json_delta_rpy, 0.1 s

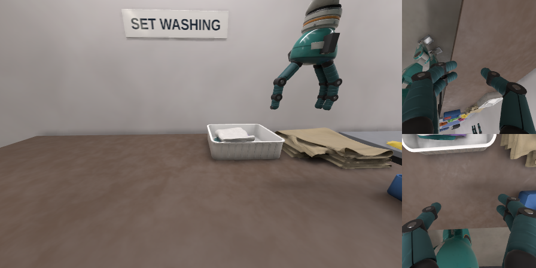R 264 -472 238, 1 0 -100, -64 -77 0, 106, tips 0 -62 146, 12 61 147, -12 61 147. L 483 281 182, 10 -41 -91, 89 -38 27, 44, tips 0 31 145, 12 -30 147, -12 -30 147. Base. Head -42 20. Camera 177 -62 280, 70 -63 -34, -67 -74 0

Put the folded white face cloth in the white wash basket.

{"right": {"position": {"x": -3.7, "y": 1.2, "z": 0.7}, "grip": 0.86}}
